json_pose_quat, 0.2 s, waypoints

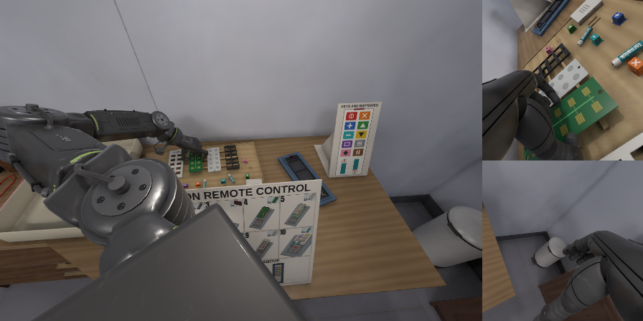R 505 -160 380, 0 0 -100, 100 0 0, 81, tips 13 -10 103, 18 89 104, 3 89 105, -11 90 102, -24 88 86. L 253 560 31, 0 0 -100, -88 48 0, 28, tips 13 -11 91, 13 -67 92, 5 -37 55, -8 -34 50, -17 -34 45. Base. Head 53 49. Camera 99 64 599, 39 52 -76, 80 -61 0
{"right": {"position": [0.505, -0.160, 0.380], "rotation": [0.000, -0.708, -0.707, 0.001], "gripper": 0.081, "thumb": [0.013, -0.010, 0.103], "index": [0.018, 0.089, 0.104], "middle": [0.003, 0.089, 0.105], "ring": [-0.011, 0.090, 0.102], "little": [-0.024, 0.088, 0.086]}, "left": {"position": [0.253, 0.560, 0.031], "rotation": [0.001, 0.508, -0.861, -0.001], "gripper": 0.028, "thumb": [0.013, -0.011, 0.091], "index": [0.013, -0.067, 0.092], "middle": [0.005, -0.037, 0.055], "ring": [-0.008, -0.034, 0.050], "little": [-0.017, -0.034, 0.045]}, "base": [0.000, 0.000, 0.000], "head": [0.920, 0.861]}

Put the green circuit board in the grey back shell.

{"right": {"rotation": [0.000, -0.708, -0.707, 0.000]}, "left": {"position": [0.277, 0.536, 0.045], "rotation": [0.000, 0.507, -0.862, -0.001], "gripper": 0.013, "thumb": [0.013, -0.018, 0.090], "index": [0.014, -0.060, 0.090], "middle": [0.005, -0.037, 0.054], "ring": [-0.008, -0.034, 0.049], "little": [-0.017, -0.034, 0.043]}, "base": [0.000, 0.000, 0.001]}
